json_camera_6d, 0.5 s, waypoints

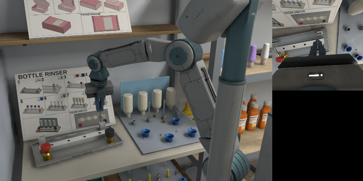R -157 76 1110, -5 85 52, 94 -14 32, 7. Base. Camera 633, 0 -93 -38
{"arm": {"position": [-0.157, 0.076, 1.110], "rotation": [-0.347, -0.508, 0.788, 0.937, -0.141, 0.321], "gripper": 0.007}, "base": [0.000, 0.000, 0.000]}

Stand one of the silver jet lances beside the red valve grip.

{"arm": {"position": [-0.315, 0.125, 1.023], "rotation": [-0.346, -0.512, 0.786, 0.936, -0.136, 0.323], "gripper": 0.000}, "base": [0.000, 0.000, 0.000]}
